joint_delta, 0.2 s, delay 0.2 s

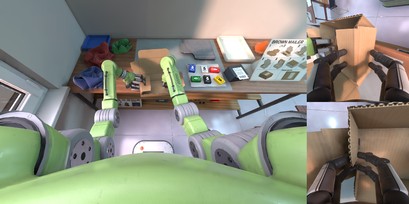R joints -13 12 40 50 34 -123 -42, 585 -120 27, 9 -13 -99, -10 99 -14, 0, tips 19 -9 144, 18 5 142, -18 6 142, -18 -8 143. L joints 7 5 43 54 84 -124 -41, 563 94 64, 6 -64 -76, -7 76 -65, 54, tips 18 36 147, 18 -34 146, -18 -36 147, -18 36 147. Torso joints 699. Base. Head 0 64. Camera 93 1 725, 44 0 -90, 0 -100 0

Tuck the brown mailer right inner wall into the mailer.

R497507486493492517495501t500507497i500494498m500492497r500512495 L497501498500491501499494t500500500i500506500m500499500r500500500 B500500500
